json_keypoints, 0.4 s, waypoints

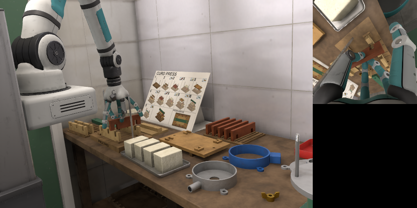R 414 161 120, 6 1 -100, 9 100 2, 8, tips 0 -12 146, 89 -29 145, 7 9 146, -7 10 145, -90 -29 145. Base. Camera -243 -822 423, 65 73 -21, 73 -68 -9
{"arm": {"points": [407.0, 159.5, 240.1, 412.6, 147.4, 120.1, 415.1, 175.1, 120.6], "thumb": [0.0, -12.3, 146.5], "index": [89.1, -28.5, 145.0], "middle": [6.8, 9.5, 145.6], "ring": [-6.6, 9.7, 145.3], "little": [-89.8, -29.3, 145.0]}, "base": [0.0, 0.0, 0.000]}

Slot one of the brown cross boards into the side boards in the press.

{"arm": {"points": [402.3, 160.2, 238.0, 412.1, 150.6, 118.4, 414.0, 170.5, 118.6], "thumb": [0.0, 9.0, 132.0], "middle": [2.7, -7.4, 135.7], "ring": [-2.5, -6.1, 136.2], "little": [-89.4, -29.2, 145.1]}, "base": [0.1, 0.1, 0.000]}
